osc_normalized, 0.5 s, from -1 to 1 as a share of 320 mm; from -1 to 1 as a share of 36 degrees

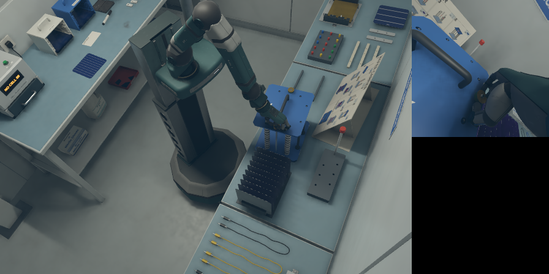R 526 96 247, 2 -6 -100, 97 26 0, 19, tips 17 23 106, 17 71 108, 6 43 74. Base. Camera 1046 -545 1564, -47 26 -85, 68 71 -16

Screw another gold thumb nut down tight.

[0.004, -0.004, 0.001, -0.235, -0.092, 0.331, 0.59, 0.000, 0.000, 0.000, 0.000, 0.000, 0.000, 0.000, 0.000, 0.000, 0.000, 0.000, 0.000]
